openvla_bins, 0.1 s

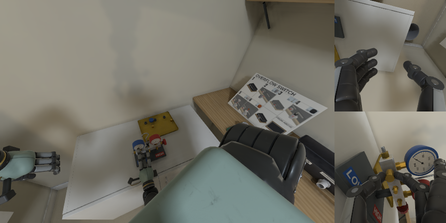R -153 269 674, -36 -67 65, 19 -73 -65, 12, tips 0 -17 144, 23 88 141, 0 13 145, -23 89 140. L -450 214 404, -9 56 82, -88 34 -33, 52, tips 0 36 145, 23 -34 147, 0 -34 147, -23 -34 147. Base. Head -40 46. Camera 758, 0 -70 -72

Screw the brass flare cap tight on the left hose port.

128 128 129 112 98 157 1 128 128 128 128 130 127 128 129 128 128 126 129 128 128 128 128 128 128 106 128 128 128 128 128 128 128 128 128 128 128 128 128 128 128 128 128
